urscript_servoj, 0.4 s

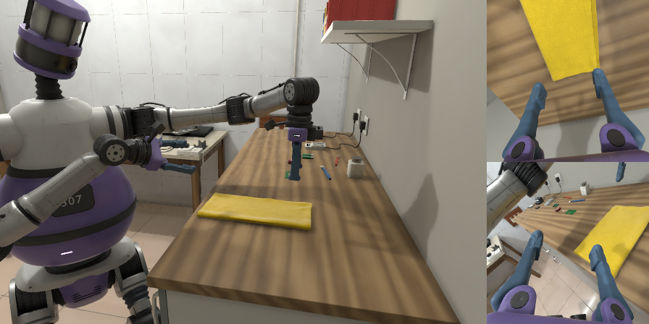R joints 60 -10 -66 100 -118 46 37, 307 295 1065, -9 96 -28, 81 -9 -58, 80. L joints 102 62 -84 69 90 -107 -129, 522 524 1049, 0 0 -100, -69 73 0, 80. Torso joints 188. Camera 1106 -39 1340, -79 53 -32, 55 83 1
servoj([1.0439, -0.1698, -1.1543, 1.7387, -2.0599, 0.8082, 0.6402]) # right
rq_move(50) # right
servoj([1.7783, 1.0877, -1.4654, 1.2089, 1.5626, -1.8745, -2.2585]) # left
rq_move(51) # left
set_torso([0.188])

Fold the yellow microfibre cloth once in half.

servoj([1.0552, -0.1564, -1.1367, 1.7590, -2.0433, 0.8246, 0.6453]) # right
servoj([1.7887, 1.0639, -1.4576, 1.2000, 1.5615, -1.8901, -2.2434]) # left
